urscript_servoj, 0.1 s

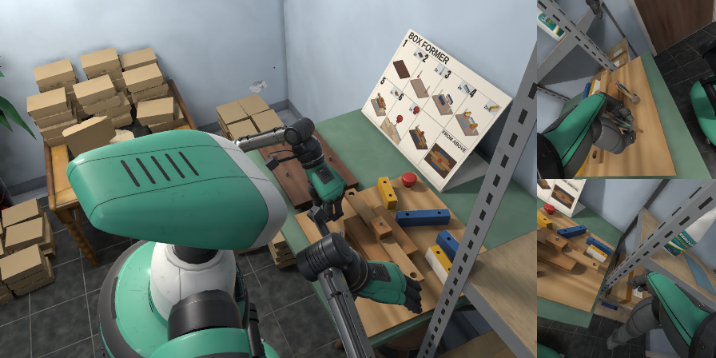R joints 115 53 -68 142 81 -103 85, 381 -104 1005, 0 0 -100, 100 0 0, 96, tips 15 -12 123, 21 106 124, 4 106 125, -13 107 122, -28 104 102. L joints 12 58 14 136 90 -86 -23, 382 222 875, 0 0 -100, -44 90 0, 16, tips 16 -31 124, 24 -61 125, 6 -63 126, -10 -42 56, -22 -42 51. Torso joints 155. Base. Camera 165 -477 1743, 9 70 -71, 98 -20 -8
servoj([2.0107, 0.9171, -1.1819, 2.4735, 1.4197, -1.7944, 1.4861]) # right
rq_move(0) # right
set_thumb([0.015, -0.012, 0.123]) # right
set_index([0.021, 0.106, 0.124]) # right
set_middle([0.004, 0.106, 0.125]) # right
set_ring([-0.013, 0.107, 0.122]) # right
set_little([-0.028, 0.104, 0.102]) # right
servoj([0.2031, 1.0131, 0.2507, 2.3729, 1.5651, -1.5027, -0.4073]) # left
rq_move(212) # left
set_thumb([0.016, -0.031, 0.124]) # left
set_index([0.024, -0.061, 0.125]) # left
set_middle([0.006, -0.063, 0.126]) # left
set_ring([-0.010, -0.042, 0.056]) # left
set_little([-0.022, -0.042, 0.051]) # left
set_torso([0.155])
set_base([0.000, 0.000, 0.0000])

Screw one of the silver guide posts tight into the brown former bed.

servoj([0.2033, 1.0130, 0.2506, 2.3724, 1.5660, -1.5024, -0.4073]) # left
rq_move(251) # left
set_thumb([0.017, -0.051, 0.117]) # left
set_index([0.022, -0.051, 0.121]) # left
set_middle([0.005, -0.051, 0.120]) # left
set_ring([-0.010, -0.044, 0.055]) # left
set_base([0.000, 0.000, -0.0001])
